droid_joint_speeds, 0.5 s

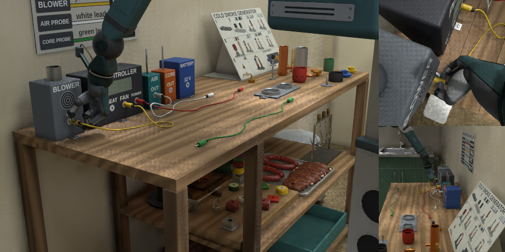R joints -37 78 67 16 128, 591 421 838, 20 74 -64, 16 -67 -73, 1, tips 17 35 106, 19 56 108, 7 45 62. Torso joints 803. Base. Camera -511 832 1192, 78 -55 -30, -58 -81 -2

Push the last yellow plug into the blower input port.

[0.00, 0.03, -0.08, 0.05, 0.00, 1.00, 0.000, 0.000, 0.000, 0.000, 0.000, 0.000, 0.000, 0.000, 0.000, 0.000, 0.000, 0.000, 0.000]
